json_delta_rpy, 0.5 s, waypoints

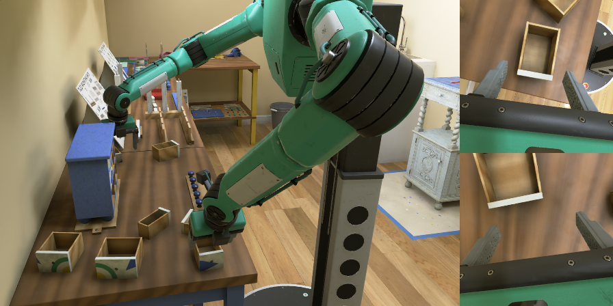R 642 -292 73, 10 -23 -97, -91 -41 0, 107. L 324 317 82, 13 -53 -84, -97 -23 0, 79. Base. Camera 343 1092 625, -7 -92 -39, -100 7 1

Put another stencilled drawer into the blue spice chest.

{"right": {"position": {"x": 38.6, "y": -22.0, "z": -23.2}, "rotation": {"roll": -8.7, "pitch": -4.1, "yaw": 1.4}}, "left": {"position": {"x": -3.1, "y": 1.9, "z": -2.0}, "rotation": {"roll": 0.0, "pitch": 0.1, "yaw": -1.0}}}
